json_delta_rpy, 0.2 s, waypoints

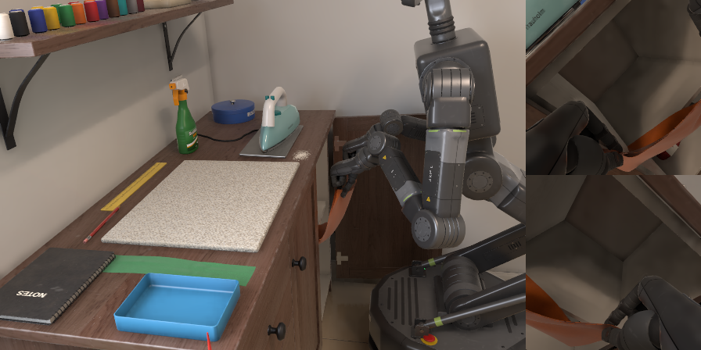R 341 -205 628, 18 -2 -98, 98 -10 18, 0, tips 14 39 125, 16 52 126, 6 45 63, -10 43 56, -22 42 50. L 347 24 648, 17 -5 -98, -94 30 -18, 0, tips 11 -39 125, 17 -51 125, 6 -45 63, -10 -43 56, -22 -42 51. Camera 195 1442 1301, 25 -89 -38, -97 -24 -7

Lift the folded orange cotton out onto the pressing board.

{"right": {"position": {"x": 0.2, "y": -0.1, "z": 0.0}, "thumb": {"thumb_x": 2.3, "thumb_y": 21.0, "thumb_z": -8.0}, "index": {"index_x": 3.7, "index_y": -18.9, "index_z": -7.5}, "middle": {"middle_x": 0.0, "middle_y": 0.0, "middle_z": -0.1}, "ring": {"ring_x": -0.1, "ring_y": 0.3, "ring_z": -0.1}, "little": {"little_x": 0.4, "little_y": 0.0, "little_z": 0.0}}, "left": {"position": {"x": -0.1, "y": 0.1, "z": 0.0}, "thumb": {"thumb_x": 5.3, "thumb_y": -21.2, "thumb_z": -7.9}, "index": {"index_x": 3.9, "index_y": 20.1, "index_z": -9.2}, "middle": {"middle_x": 0.0, "middle_y": 0.5, "middle_z": 0.3}, "ring": {"ring_x": -0.2, "ring_y": -0.3, "ring_z": -0.1}, "little": {"little_x": 0.7, "little_y": 0.8, "little_z": 0.7}}}
